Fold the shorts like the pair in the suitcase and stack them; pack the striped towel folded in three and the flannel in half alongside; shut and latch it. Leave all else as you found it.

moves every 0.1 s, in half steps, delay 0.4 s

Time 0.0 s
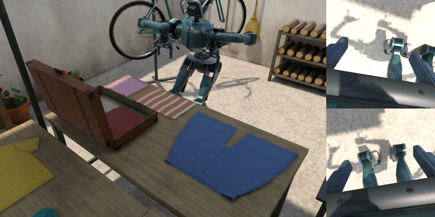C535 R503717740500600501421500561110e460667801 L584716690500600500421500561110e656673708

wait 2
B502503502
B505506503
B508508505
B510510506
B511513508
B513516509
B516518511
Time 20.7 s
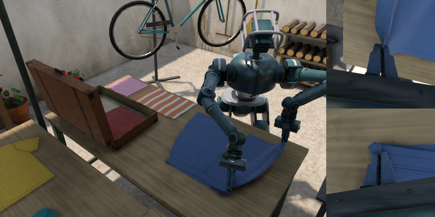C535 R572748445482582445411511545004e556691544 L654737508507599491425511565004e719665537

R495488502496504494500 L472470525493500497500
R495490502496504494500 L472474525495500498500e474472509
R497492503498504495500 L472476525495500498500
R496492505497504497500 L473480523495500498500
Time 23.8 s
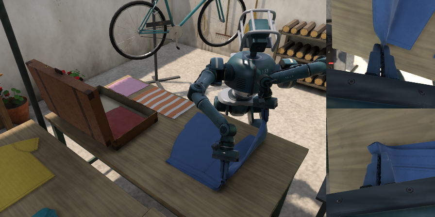C535 R564741451488580441418525551004e543688551 L631720528512597477427524564004e699650544

B475465500
B474463500
B473463500
B473463500
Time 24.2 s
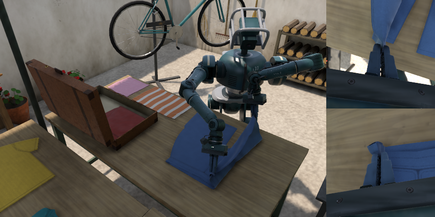C535 R553741461488580441418525551004e532688561 L619720538512596477427524564004e688650554

B474464500
B476465500
B478468500
B479471500
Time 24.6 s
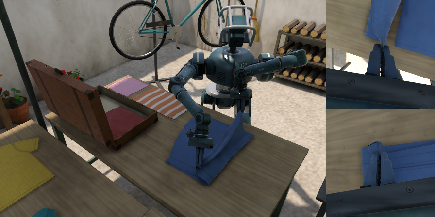C535 R538741474488580441418525551004e518688573 L605720551512596477427524564004e674650567

B482475500
B484478500
B488483499
B491488500
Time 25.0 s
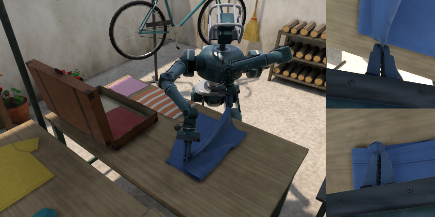C535 R525741486488580441418525551004e504688586 L592720563512596476427525564004e660650579

B495493500
hold
hold
hold
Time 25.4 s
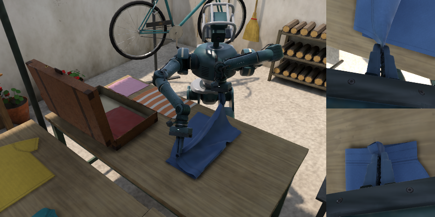C535 R517741493488580441418525551004e495688594 L583720570512596476427525564004e651650587

hold
hold
hold
R500502500499500497500 L491504507498500499500
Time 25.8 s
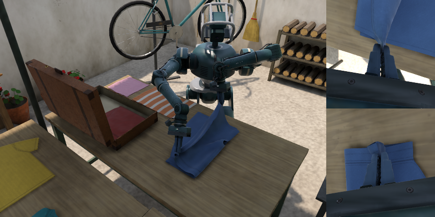C535 R516741494488580441418525551004e494688595 L583720571512596477427524564004e650650588

R497504501498502495500 L483508514497500497500
R495504502498502495500 L477510518495500496500
R496504500498500495500 L477512518495500496500
R497506501497500492500 L477514518495500496500
R497508503497502492500 L474516519495500496500
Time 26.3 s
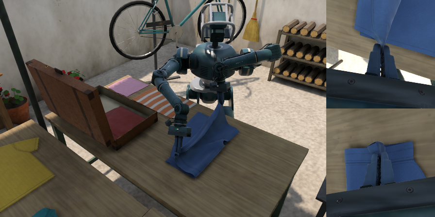C535 R516741494488580441418526551004e494688595 L582720571512596476427525563004e649650588

R497508503497502492500 L473518521493500495500
R496508500497502492500 L473520523493500495500
R495508502496502489500 L473524523493502495500
R497508503496502489500 L473526523494502493500
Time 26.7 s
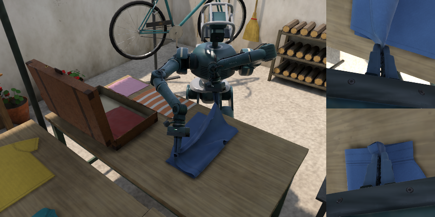C535 R515742494492579440420530551004e492689596 L577723575515595473428529563004e641649588

R495510502496502489500 L473528523494500493500
R495512502496502489500 L473530521493500495500e445504511
R497512503496502489500 L476532520493500495500
R497510503498502490500 L479532519492500494500
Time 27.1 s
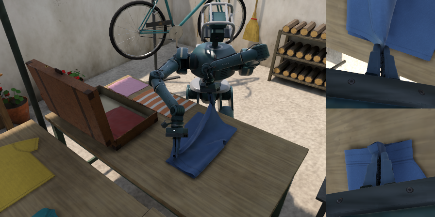C535 R514744495496578438422536552004e489690598 L571727580518593469429535561004e632649589

R495512502497502492500 L479534517493502495500
R497512503497500492500 L480536515493502495500
R497512503495500491500 L483536514495500496500
R497510503497502492500 L483536514495500496500e464530502
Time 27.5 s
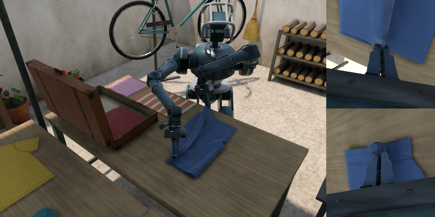C535 R514747495501577436426544552004e486692600 L565734584523591465431541560004e620651590

R497510503497502492500 L486534511495502496500e470540494
R497510503497502492500 L489534510495502496500e477546488
R497510503 L490532509495500498500e482550486
R497510501498500495500 L490530509495500498500e483550488
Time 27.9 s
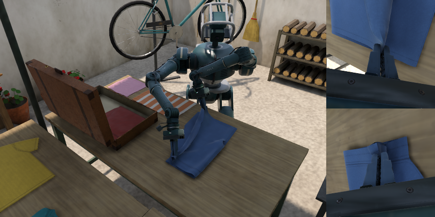C535 R513749496505575434429549551004e483695601 L561741588526588460433546558004e610655592

R497510501498500495500 L492528508495502496500e485550489
R497508501498502495500 L495526507e489544491
L496518505498500499500e493528495
R500502500
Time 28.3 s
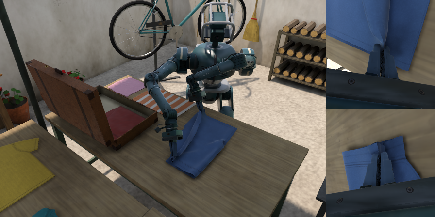C535 R512751497507573433433554551004e482696603 L559749590528586457434550557004e605664590

L500500500
hold
hold
hold
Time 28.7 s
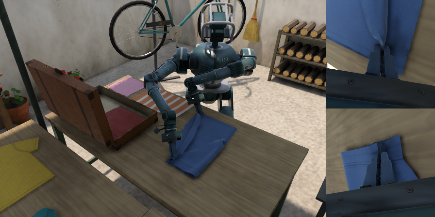C535 R512753497509572432435556551004e481698603 L557754592529584455435552556004e603673588

hold
R500498500502500501510 L500498500502500501510
R500496500503500503522 L500494500503500503522
R498494499503500503500 L499494502503500503500
R497496501503500503515 L497494501503500503518
R495496507506500507500 L493496506508500508500
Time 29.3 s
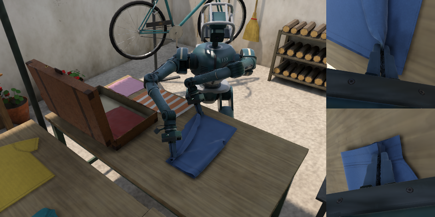C535 R512753497509573432435556551004e481698603 L557754592529584455435552556004e603673588

R490496513510500513500 L486496511510500513500
R476496525513500516500 L471498527514500517500
R462498538515500520500 L455500539519500521500
R453498547517500521500 L452500540521500522500
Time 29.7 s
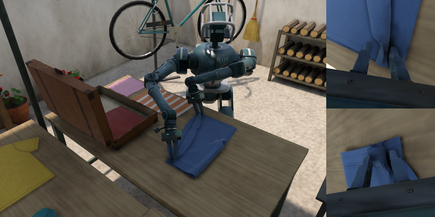C535 R511752497507575434433553552032e481697603 L557753592526587457434548557032e604673587

R458496547518500519503 L462496532519500521503
R470492544518498514500 L477490518515500515500
R482486540516498507503 L489484506511500509503
R489476541516498503500 L495476498508500506500
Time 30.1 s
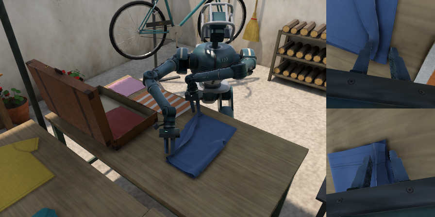C535 R505751503497581441427538557032e480693604 L550752598514594468428532562032e606675586

R493470541515498500500 L496468494508500506500
R498466540514498502500 L493464491507500505500
R502464540514498502504 L491460490507500505504
R506460537513498501500 L492458488507500505500
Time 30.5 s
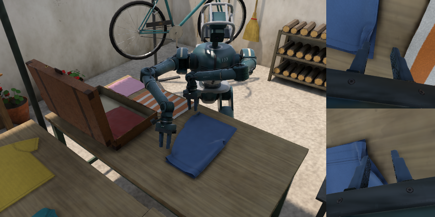C535 R499749513491587452424525560038e476689607 L545749601504597478426518564038e609677584

R508458536513498501500 L495458487507500503500e513482499
R512460533513500501500 L495458487505498502500
R511460529510500502503 L492458488505498504503
R514462528508498501500 L493460486505500504500
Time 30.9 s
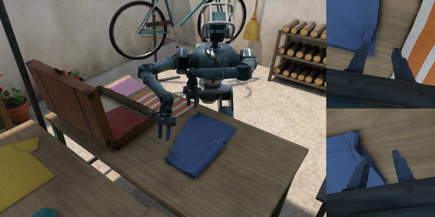C535 R499741522490591461422518560042e473685611 L544741599500599483425511565042e613675582

R514464523508498501500 L495464487
R509478515506500501500 L497478492502500501500
L499492497502500501500
hold
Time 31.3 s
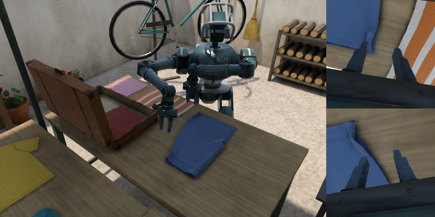C535 R501732529489594468422512561045e472680613 L542732597498599488424507565045e616672582

hold
hold
hold
R502500501502508496500 L515502487501508498500
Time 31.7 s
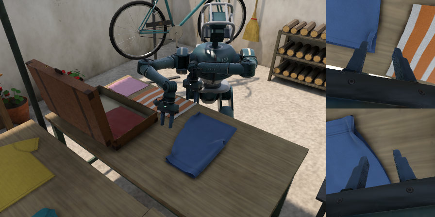C535 R503728531489595471421510561045e472678613 L542728595497599489424505565045e617670582

R503500503504516495503 L529502473501514498503
R505502504506518496500 L534502467503518499500
R504502506506518496500e510490491 L534502467503518499500
R502502505505520493500 L535502465503520497500
R504502506505522493500 L535502465503520497500
R508504508507524494500 L534504462503522497500
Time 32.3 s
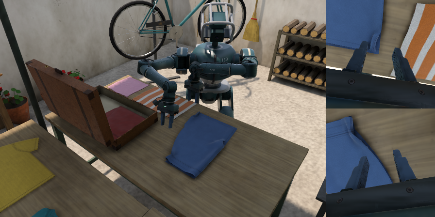C535 R503728531489596473425510566048e473678612 L545728592497599490428505569048e620671581

R509504508508524492503 L535504459501522498503
R509504508508524492500 L537504455501524498500
R510506511508526492500 L537506455503526497504
R512506512508528492500 L536506452503526497500e537508496
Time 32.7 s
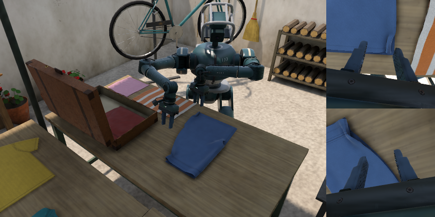C535 R504729533489597478436510576048e474677611 L552729585497600492439504579048e629673578

R513508515508530492504 L535506450503528497500e529506498
R517508516508532491500 L533508449503530497500
R518510514508532491500 L531510448503530497504
R519510517510532491500 L529510449503532497500
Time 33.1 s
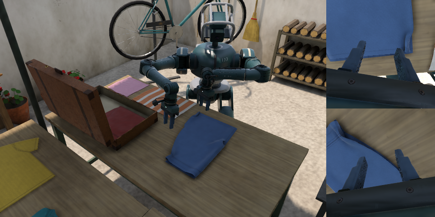C535 R506730535491599486452508587051e476677609 L560730576497600495454504589052e637676577

R519510517510532491503 L526510450503532497500
R520510515506534492500 L522512451502532496500
R521512516505534493500 L519512452501534498503
R523512517503534497500 L514512452501534498500
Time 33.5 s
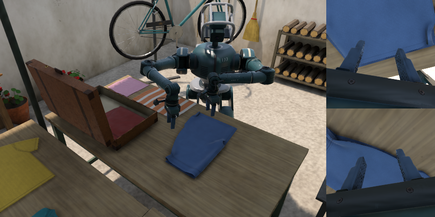C535 R509732538495600493474505596055e477678608 L567732564498600498475502597056e643679576

R525514517501534498503 L513514451500534500500
R527516518500534500500 L508518451500534500500
R529518519500532500500 L506518450500534500500
R530518517500530500500 L502518455498532499500e485506500
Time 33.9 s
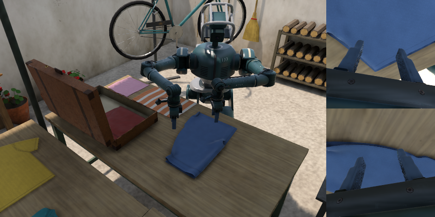C535 R513734541500600500499500600058e477679608 L572734554500600500499500600059e645682576

R530520517500530500500 L499518456498530499503e482506501
R530520517500528500500 L499518458500528500500e476510500
R531520518501526498503 L498520460500526500500e473510501
R530518517499524497500e503500499 L495518461499524502500
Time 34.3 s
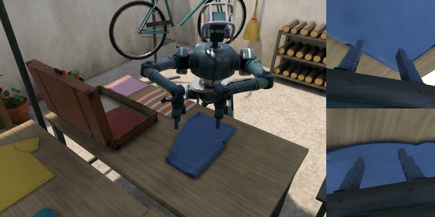C535 R519737545500600500524500597061e477680607 L574738543500600501524499597059e642685575

R528514516498524499500 L494514465499524502500
R528514516500522500500 L493516466498522499500
R528518516502522501500 L492518468498522499503
R526518516500520500500 L491516470500520500500
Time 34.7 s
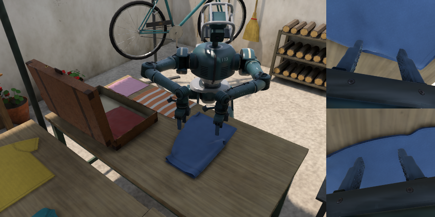C535 R526742549500600500544500590064e478681607 L574742534500600501544499590062e637687575

R522516514501518498500 L492514473500518500500
R514510508501510498500 L494510484
R505502502500504500500 L498504495498504499500
hold
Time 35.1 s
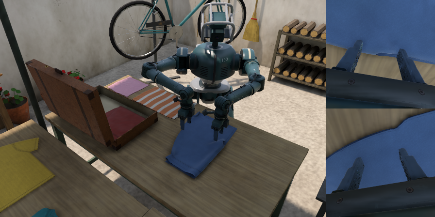C535 R532745553500600500559500581064e479680606 L572745527500600500559500581065e630689576

L500498500
hold
hold
R500506500 L500506500
